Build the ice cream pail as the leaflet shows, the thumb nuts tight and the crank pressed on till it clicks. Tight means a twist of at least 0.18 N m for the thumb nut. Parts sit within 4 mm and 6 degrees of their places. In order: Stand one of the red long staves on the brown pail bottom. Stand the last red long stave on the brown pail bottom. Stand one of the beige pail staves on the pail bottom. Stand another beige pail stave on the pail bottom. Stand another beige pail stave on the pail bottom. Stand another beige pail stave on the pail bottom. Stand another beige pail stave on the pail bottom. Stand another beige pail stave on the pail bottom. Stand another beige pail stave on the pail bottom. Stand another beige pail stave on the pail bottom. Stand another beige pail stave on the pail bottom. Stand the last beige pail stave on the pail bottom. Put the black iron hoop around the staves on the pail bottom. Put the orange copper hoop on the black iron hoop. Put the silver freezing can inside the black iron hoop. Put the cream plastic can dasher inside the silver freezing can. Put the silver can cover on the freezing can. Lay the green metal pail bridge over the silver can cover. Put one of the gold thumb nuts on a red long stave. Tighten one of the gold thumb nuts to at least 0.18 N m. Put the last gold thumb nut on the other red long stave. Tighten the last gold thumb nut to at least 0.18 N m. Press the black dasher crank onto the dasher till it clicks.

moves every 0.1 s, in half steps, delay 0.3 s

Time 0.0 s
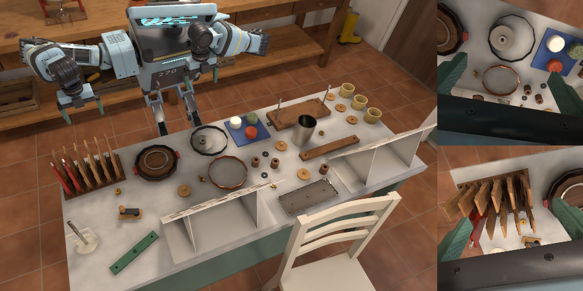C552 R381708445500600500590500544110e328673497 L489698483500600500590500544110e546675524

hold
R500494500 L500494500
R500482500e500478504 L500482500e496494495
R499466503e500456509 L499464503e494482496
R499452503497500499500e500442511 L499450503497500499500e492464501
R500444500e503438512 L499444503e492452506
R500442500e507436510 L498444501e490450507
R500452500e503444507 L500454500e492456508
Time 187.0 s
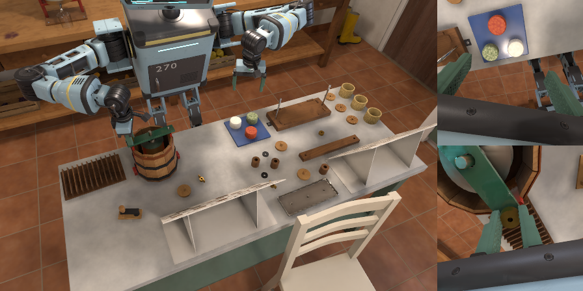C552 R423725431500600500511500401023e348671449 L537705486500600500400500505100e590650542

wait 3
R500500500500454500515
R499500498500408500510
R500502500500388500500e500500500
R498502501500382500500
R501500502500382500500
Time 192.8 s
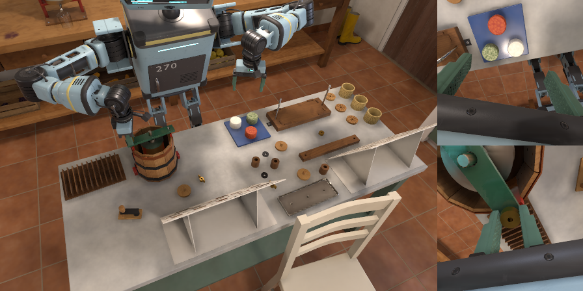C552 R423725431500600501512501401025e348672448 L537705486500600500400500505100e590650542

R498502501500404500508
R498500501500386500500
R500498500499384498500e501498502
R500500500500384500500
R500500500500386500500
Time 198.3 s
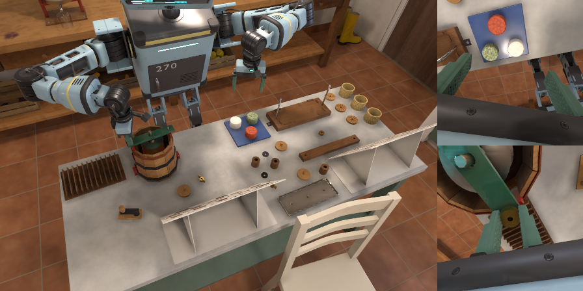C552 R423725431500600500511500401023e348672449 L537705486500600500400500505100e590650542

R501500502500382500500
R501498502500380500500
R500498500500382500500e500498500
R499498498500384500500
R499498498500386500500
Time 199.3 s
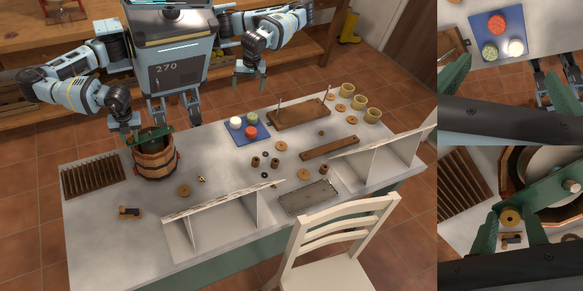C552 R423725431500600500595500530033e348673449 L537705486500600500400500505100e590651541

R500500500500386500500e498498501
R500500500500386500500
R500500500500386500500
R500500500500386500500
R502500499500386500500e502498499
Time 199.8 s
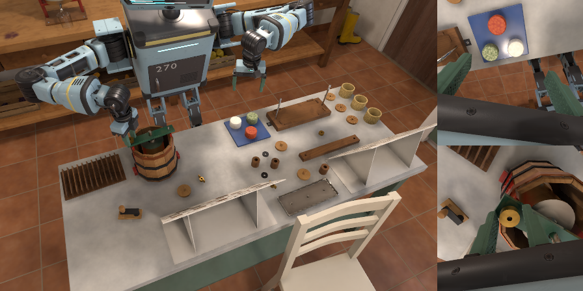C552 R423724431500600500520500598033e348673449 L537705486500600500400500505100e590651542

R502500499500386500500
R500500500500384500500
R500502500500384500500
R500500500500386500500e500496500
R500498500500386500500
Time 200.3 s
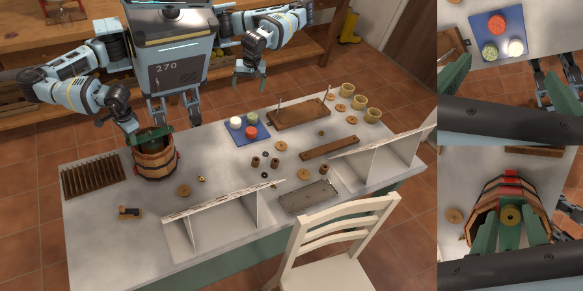C552 R423724431500600500424500565033e348673448 L537705486500600500400500505100e590650542

R498496501499386498500
R498500501500386500500
R499500498500402500467
R501500497500480500500e502494499
R500500500500566500500
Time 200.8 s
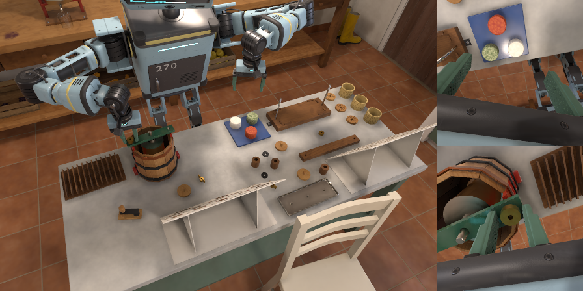C552 R423724431500600500407500464033e348674449 L537705486500600500400500505100e590650542

R500500500500606500500
R500500500500614500500
R500500500500616500500e498494501
R500500500500616500500
R500498500500614500500
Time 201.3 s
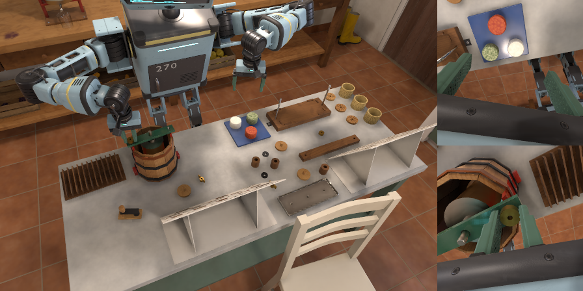C552 R423724430500600500401500489025e348674448 L537705486500600500400500505100e590650542

R498498501500614500500
R500498500500616500500e496496502
R500498500498616501500
R502498499498614501500
R502500499500614500500e500496500
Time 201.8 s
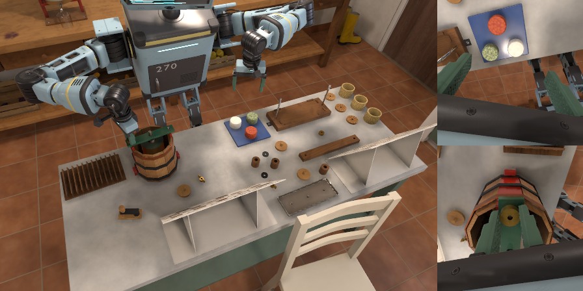C552 R422724431501600500443500582025e348674449 L537705486500600500400500505100e590651542

R502500499500614500500
R500500500500614500500
R500500500500614500500e496498502
R500500500500616500500
R500500500500616500500
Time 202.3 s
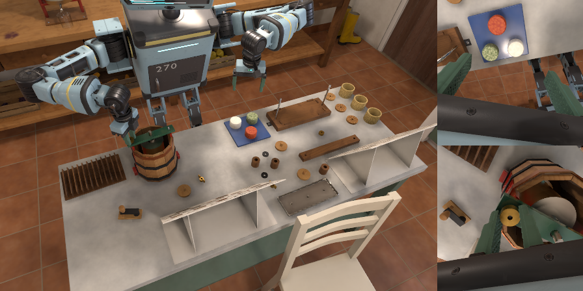C552 R423724431500600500544500590025e348673448 L537705486500600500400500505100e590651542

R500500500500614500500e498496501
R498500501500614500500
R500500500500614500500
R500500500500614500500e500496500
R500500500500616500500
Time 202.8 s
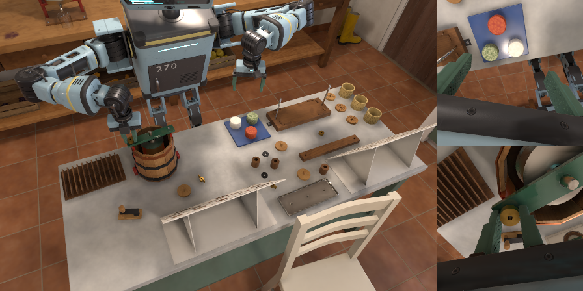C552 R423724431500600500600500505025e348672448 L537705486500600500400500505100e590651541

R501500502500616500500
R501500502500616500500e498496501
R500500500500614500500
R500500500500576500500
R500500500500462500500
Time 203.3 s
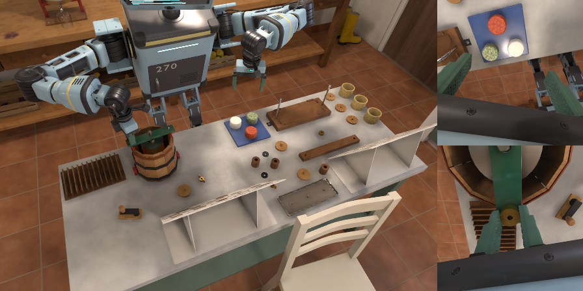C552 R423724431500600500552500415025e348672448 L537705486500600500400500505100e590651541

hold
hold
hold
hold
R500500500500516500500
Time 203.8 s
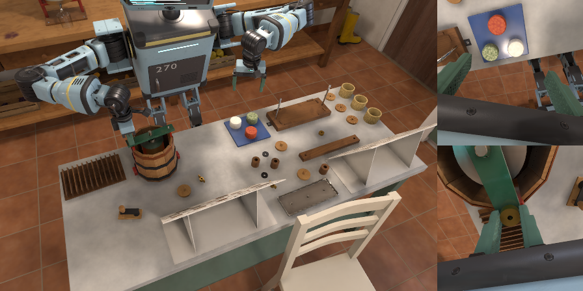C552 R423724431500600500539500408025e348672448 L537705486500600500400500505100e590651541

R501500502500532500500
R501500502500540500500
R500500500500538500500e498494501
R498500501500524500500
hold
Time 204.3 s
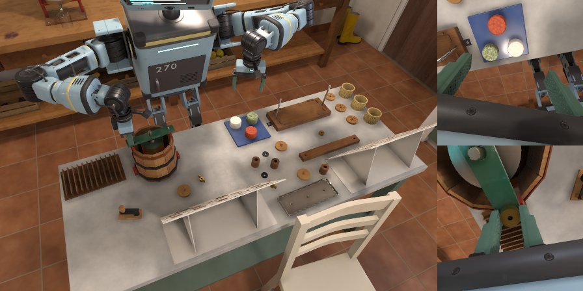C552 R423724431500600500525500403025e348672448 L537705486500600500400500505100e590651541

R500500500
hold
R500500500500492500514
R500500500500452500508
R500500500500408500500
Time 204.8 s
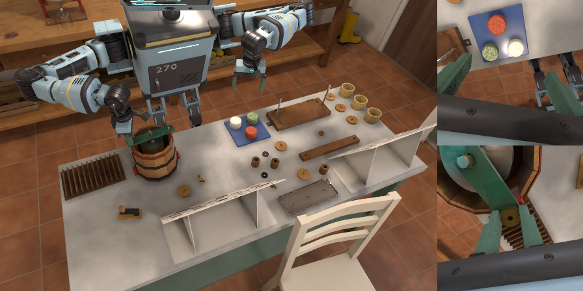C552 R423724431500600500511500401025e348671449 L537705486500600500400500505100e590651541

R500500500500386500500e498502501
R500498500500390500467
R500498500500430500500
R500500500500474500500
hold
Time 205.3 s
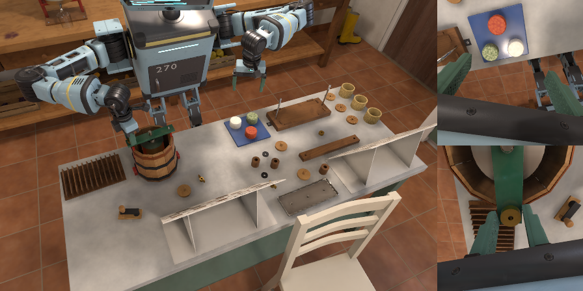C552 R423724431500600500571500430026e348672449 L537705486500600500400500505100e590651541

R500500500500502500500
R500500500500518500500
R501500502500536500500
R501500502500546500500e498496501
R500502500500544500500
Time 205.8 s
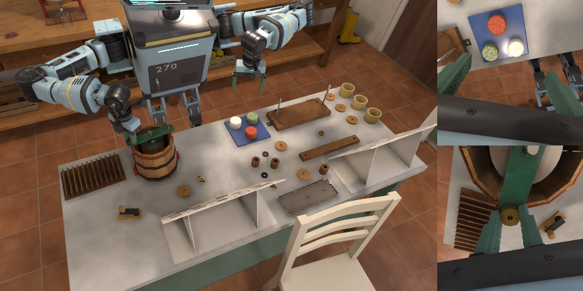C552 R423724431500600500583500444025e348672449 L537705486500600500400500505100e590651541

R500502500500528500500
hold
hold
R500500500500516500500
R500500500500528500500
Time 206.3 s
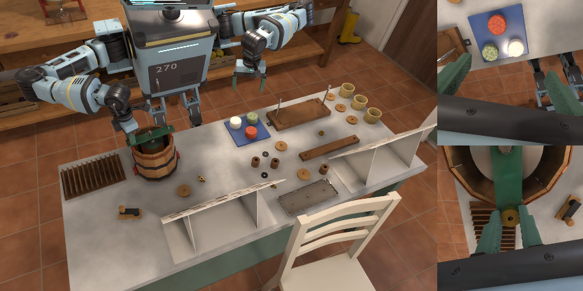C552 R423724431500600500561500421023e348672448 L537705486500600500400500505100e590651541

R500500500500522500500
hold
hold
R500500500500502500515
R500500500500502500510
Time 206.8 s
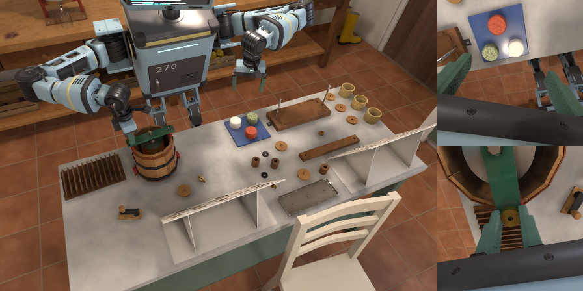C552 R423724431500600500550500414023e348672448 L537705486500600500400500505100e590651541

hold
hold
R499496498 L504502500500500500460
R499478498 L523514503500496500460
R499456494 L548528505500492500460
R501432482e508470499 L577542506500490500460
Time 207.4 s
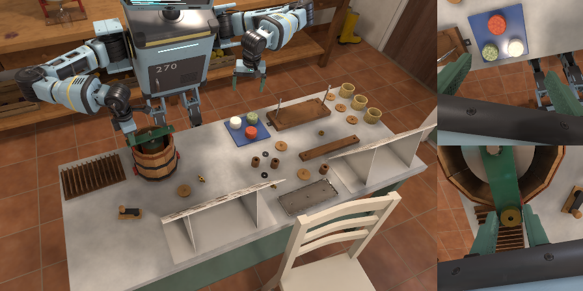C552 R423724431500600500550500413033e348672448 L537705486500600500400500505100e590651541

R500420474e514466496 L599550507500486500469
R497428473e510472498 L606552504500484500500
R493452479 L607552499500484500500
R494474487 L605548500499486498500
L604550507499486498500
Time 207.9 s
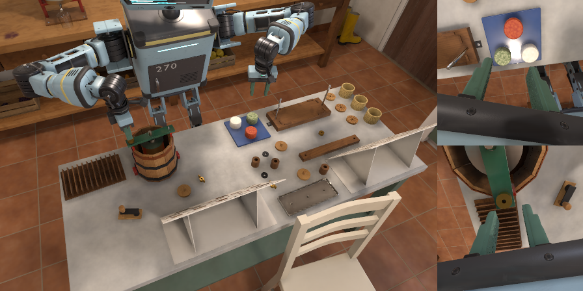C552 R423711428500600500550499413033e349667448 L552713487500600500400500497040e594659551

L606556508499484498500
R500500500 L607562505500484500500
L606560502500484500500e501512508
L607558499499484498500
L607552501499486498500
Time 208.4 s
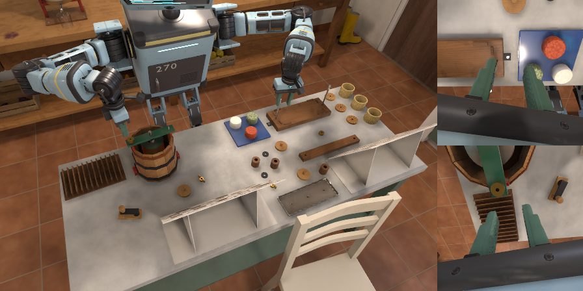C552 R422704425500600500550500413033e350665448 L581727488500600500401500483038e597669563

L608554507499486498500
L604550509499484498500
L601548510499484498500
L599548507497486499500
L597550503497486499500
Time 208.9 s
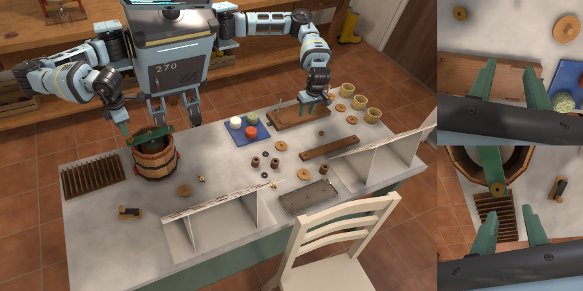C552 R422704425500600500550500413033e350664448 L610743489499600501405500469038e597673563

L572548499499490498500
L541540495499494498500
L516522493
hold
L499500498
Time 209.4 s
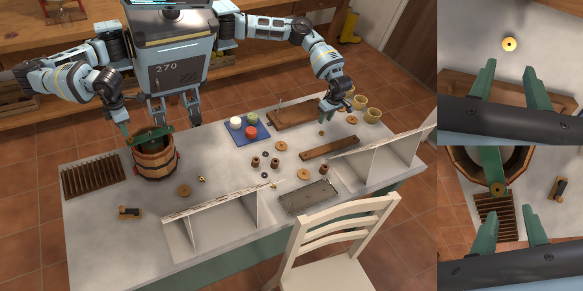C552 R422704425500600500550500413033e350665448 L635756492499600500410500457038e597678554

hold
L499504498
L497524497e500504489
L496548495e497512479
L495560493
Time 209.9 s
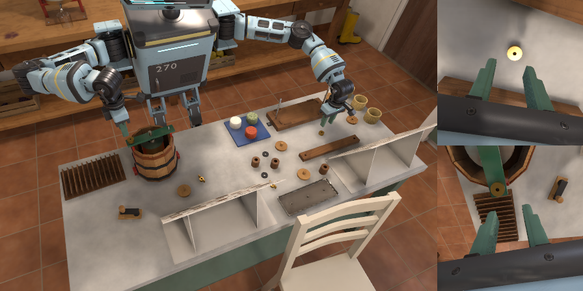C552 R422704425500600500550500413033e350664448 L637759491500600500410500456038e597680552

L495558493500500500500
L496546495
L497530499
L498514501
hold
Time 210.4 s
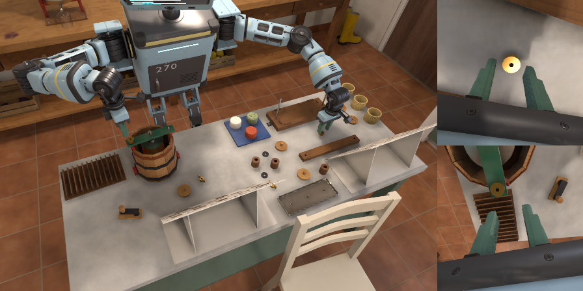C552 R422704425500600500550500413033e350665448 L636771490500600500410500456038e596684547

hold
L500500500500500500462
hold
hold
hold
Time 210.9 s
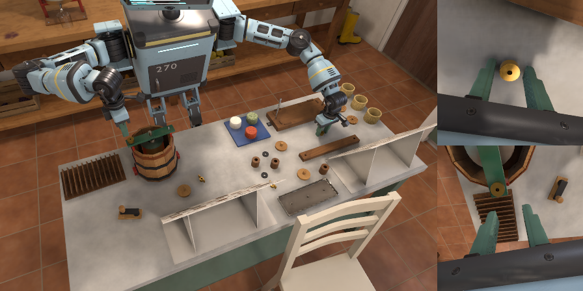C552 R422704425500600500550500413033e350665448 L636775490500600500410500456038e595686546

L500496500
L499474498
L498446496
L499414498
R500500500 L498394501
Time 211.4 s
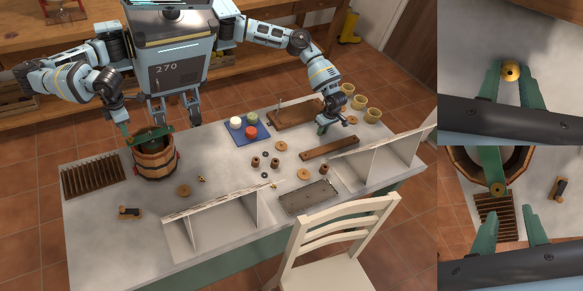C552 R422704425500600500550500413033e350665448 L636774490500600500410500456025e595686546

L500386504
L498388505
L499390503e500462520
L500390500e499460507
L500390500
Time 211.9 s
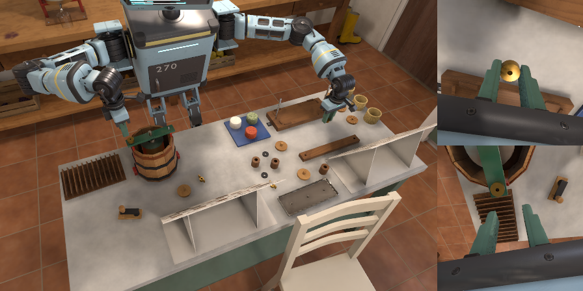C552 R422704425500600500550500413033e350665448 L636749490500600500410500456025e597677553

L497396499
L497420499
L501446497
L504472498
hold
